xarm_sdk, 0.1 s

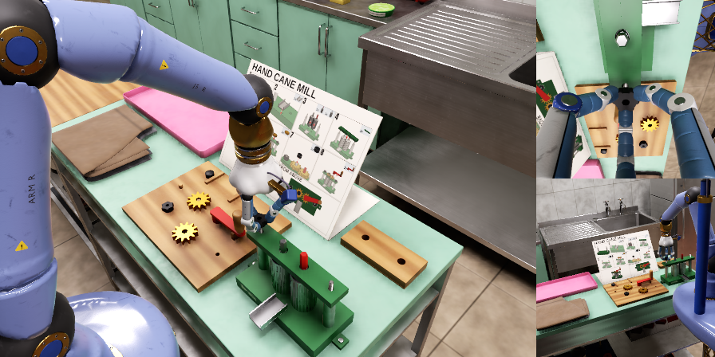R 455 30 157, 0 0 -100, -83 55 0, 19, tips 0 -17 146, 15 9 146, -15 9 146. Base. Camera 116 -414 720, 49 59 -64, 74 -67 -5
arm.set_servo_cartesian([454.9, 30.0, 156.9, 179.9, -0.2, -123.4])
arm.set_gripper_position(113)
arm.move_thumb(0.0, -17.0, 146.0)
arm.move_index(15.2, 8.8, 145.9)
arm.move_middle(-15.4, 9.0, 145.6)
base.move(0.0, 0.0, 0.0)

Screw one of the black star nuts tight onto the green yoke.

arm.set_servo_cartesian([454.8, 29.5, 153.6, 179.9, -0.2, -120.7])
arm.set_gripper_position(21)
arm.move_thumb(0.0, 0.4, 136.9)
arm.move_index(-5.1, -5.7, 131.8)
arm.move_middle(5.1, -3.6, 132.6)
base.move(0.0, -0.1, 0.0)
